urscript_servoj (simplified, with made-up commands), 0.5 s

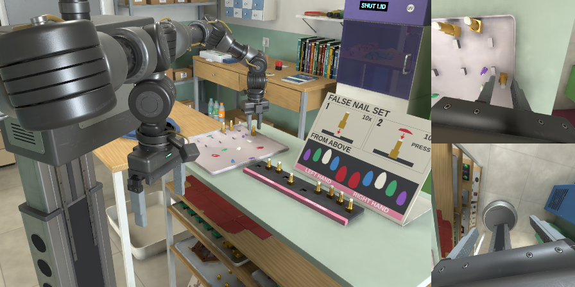R joints 103 20 -90 138 -84 12 -152, 362 -135 1097, 0 0 -100, 0 -100 0, 110. L joints 84 102 -122 70 -55 13 20, 147 794 895, -1 0 -100, 67 74 -1, 34. Torso joints 829. Base. Camera 754 -617 1489, -45 80 -40, 87 49 -1
right: servoj([1.8059, 0.3574, -1.5666, 2.4087, -1.4626, 0.2111, -2.6496])
right: rq_move(0)
left: servoj([1.4691, 1.7732, -2.1269, 1.2187, -0.9575, 0.2291, 0.3483])
left: rq_move(176)
set_torso([0.829])
set_base([0.000, 0.000, 0.0000])

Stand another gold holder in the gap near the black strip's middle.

right: servoj([1.8091, 0.3577, -1.5647, 2.4081, -1.4626, 0.2157, -2.6501])
left: servoj([1.4480, 1.7435, -2.2023, 1.2071, -0.8629, 0.2629, 0.3909])
set_torso([0.827])
set_base([0.000, 0.000, 0.0001])
